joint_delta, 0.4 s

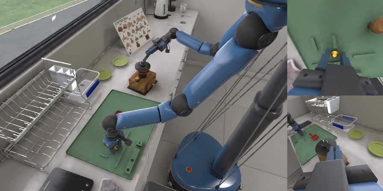R joints 4 17 83 61 -73 -71, 629 -63 1074, 41 82 -41, 89 -45 0, 7. L joints 41 24 60 0 -83 -47, 454 535 872, 0 0 -100, -12 -99 0, 38. Torso joints 822. Base. Camera 91 845 1737, 37 -59 -71, -84 -54 1

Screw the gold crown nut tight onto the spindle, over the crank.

R500500500500500500493 L500500500500500500462
